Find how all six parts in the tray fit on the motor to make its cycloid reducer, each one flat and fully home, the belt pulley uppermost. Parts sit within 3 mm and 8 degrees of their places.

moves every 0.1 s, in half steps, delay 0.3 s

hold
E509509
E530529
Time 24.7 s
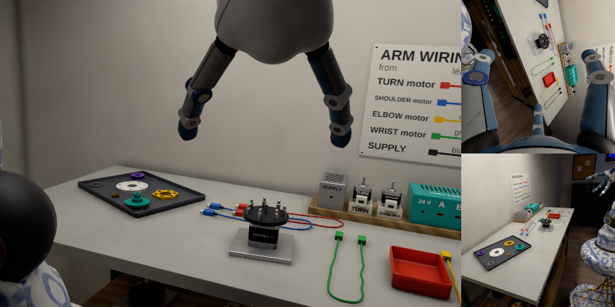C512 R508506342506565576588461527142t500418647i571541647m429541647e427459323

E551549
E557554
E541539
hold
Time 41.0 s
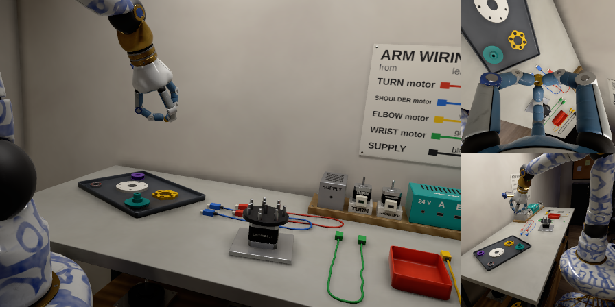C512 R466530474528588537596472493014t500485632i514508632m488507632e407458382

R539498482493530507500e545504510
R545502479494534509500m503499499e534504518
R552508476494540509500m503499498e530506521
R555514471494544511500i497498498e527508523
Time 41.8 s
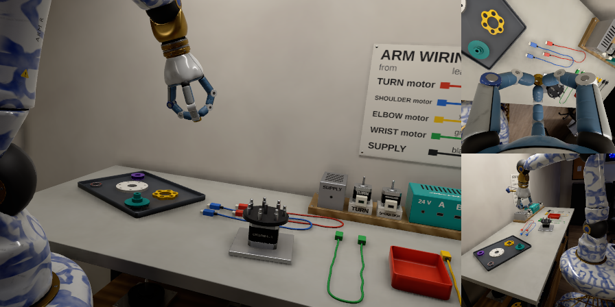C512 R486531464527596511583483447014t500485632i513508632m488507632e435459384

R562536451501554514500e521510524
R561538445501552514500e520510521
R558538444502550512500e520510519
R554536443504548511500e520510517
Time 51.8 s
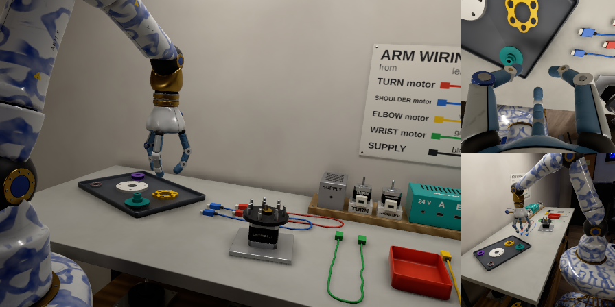C512 R462561469499600498578499438046t500464647i524514647m475514647e433463401

R409514565500456502500t500504499i496498499m504498499e492524544
R409516565500458502500t500511497i490495496m510494496
R410518562502460502500t500501500i504503501m496502501
R412520562502464502500t500499501
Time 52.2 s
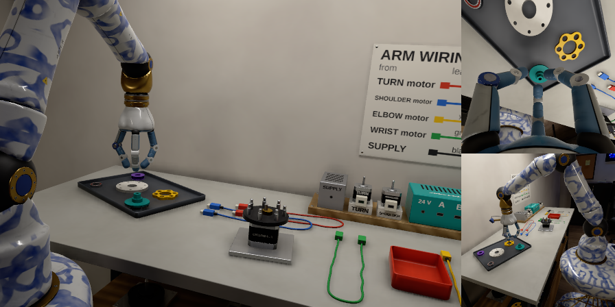C512 R442564484500600497595499469030t500472646i518510645m482510645e430467410

R421520556502468500500
R434520547502470500500
R446522537502476502500
R457524531502480502500
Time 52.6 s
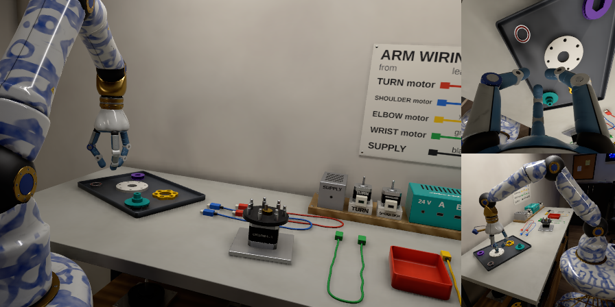C512 R421569499500600497600500501034t500474646i521512646m479512646e425476424

R471524520500484502500
R489524508500492500500
R498518502502496500500
R500510500
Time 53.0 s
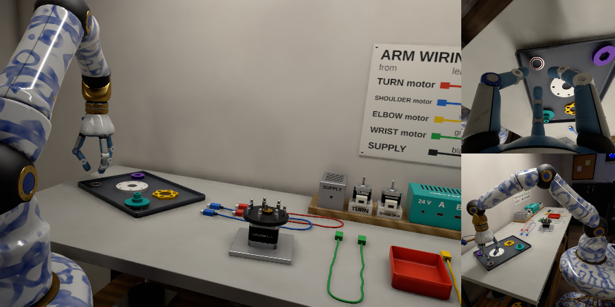C512 R412574506500600497599500516036t500474646i523513646m477513646e422481430

R500504500
hold
hold
hold
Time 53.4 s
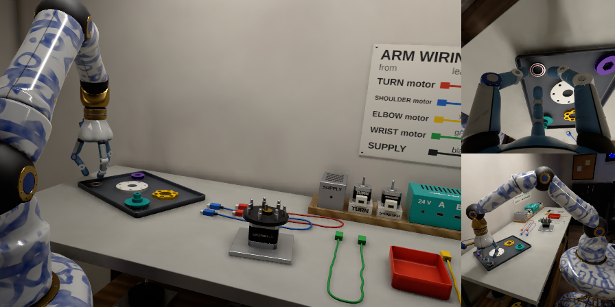C512 R411577506500600498598500519037t500474646i523513646m477513646e422483432

hold
R502506498
R502514498
R502520500
R502522500
R502520500
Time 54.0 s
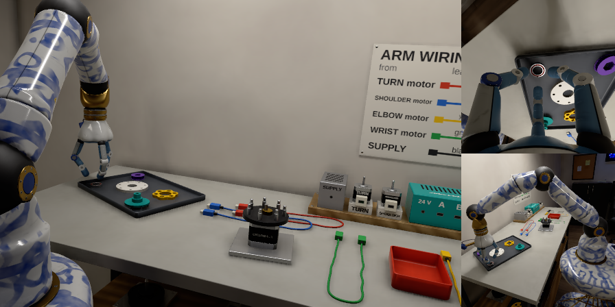C512 R411579506500600498598500519037t500474646i523513646m477513646e422484432

R502516500
R500512500
R500508500
R500506500
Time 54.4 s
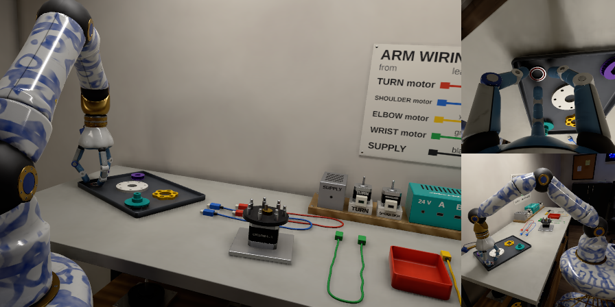C512 R412583506500600498598500519037t500474646i523513646m477513646e422485433

hold
hold
R500496500t500504500i497498500m504498500
R500492500
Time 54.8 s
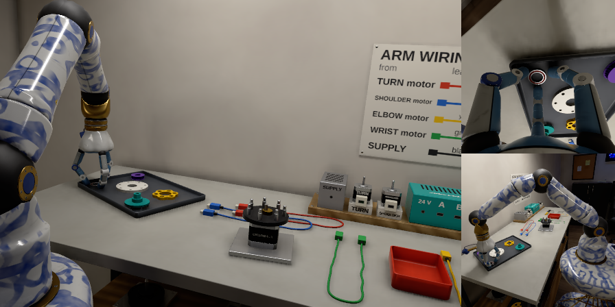C512 R412585506500600498598500519037t500474646i523513646m477513646e422485434

R500492500t500504500i497498500
Rt500504500i497498500m504498500
Rt500504500i497498500
Rt500504500i497498500m504498500
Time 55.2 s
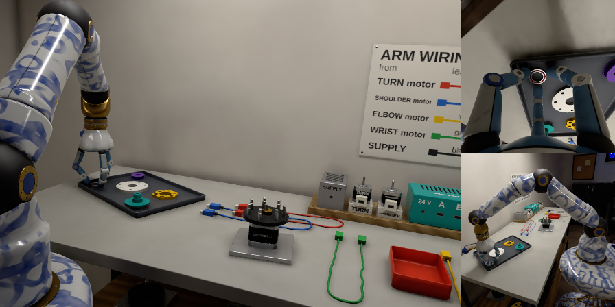C512 R412584506500600498598500519031t500477646i521512646m480511646e422485433

Rt500504500i496498500m504498500
Rt500504500m504498500
Rt500504500i496498500m504498500
Rt500504500i496498500m504497500
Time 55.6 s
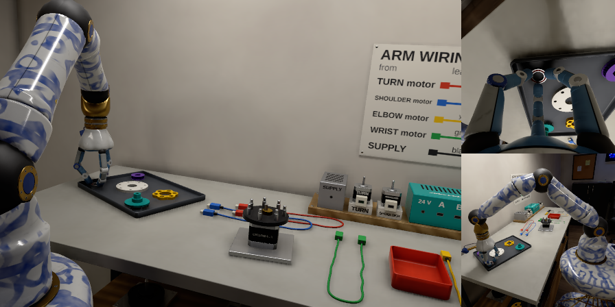C512 R412583506500600498598500519022t500482646i517510646m484509646e422485433

Rt500504500i501500500m504497500
Rt500501500i498499499m502499499
Rt500504498i494497497m506496497
R500504500t500505497i492496496m507495495
hold
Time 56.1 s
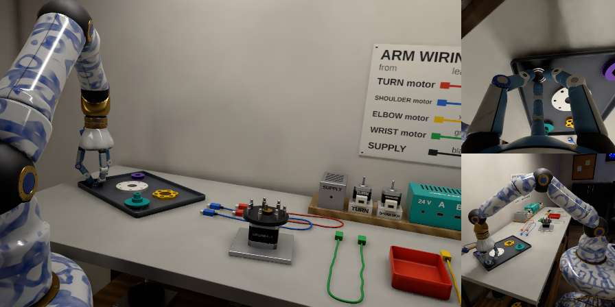C512 R412583506500600498598500519017t500485647i516509647m486509647e422485433

R500498500
R500488500
R504472497
R511458492
R530448478
R552446463498498500500
